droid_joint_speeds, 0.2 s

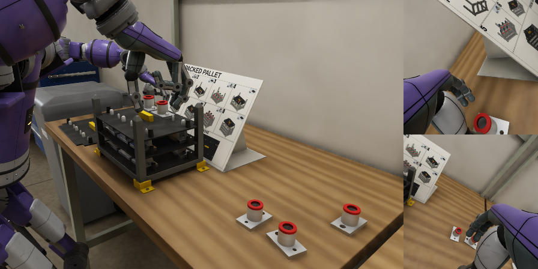R joints 111 92 -59 116 98 -80 9, 400 -370 305, 0 0 -100, 96 30 -1, 50, tips 15 14 124, 24 80 126, 7 79 125, -10 40 66. L joints 139 103 -126 111 82 -46 -2, 405 441 83, 0 0 -100, -98 21 0, 54, tips 15 -12 124, 24 -82 125, 6 -81 125, -10 -40 66. Torso joints 466. Base. Camera 392 -909 451, 15 92 -36, 99 -16 0

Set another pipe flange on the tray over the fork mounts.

[0.01, -0.01, 0.01, -0.01, 0.00, -0.01, 0.00, 0.48, 0.000, 0.000, 0.000, 0.000, 0.000, 0.000, 0.000, 0.000, 0.000, 0.000, 0.000, 0.000, -0.45, -0.19, 0.00, -0.11, -0.08, 0.44, 0.14, 0.44, 0.000, 0.000, 0.000, 0.000, 0.000, 0.000, 0.000, 0.000, 0.000, 0.000, 0.000, 0.000, -0.003, 0.000, 0.000, 0.00]
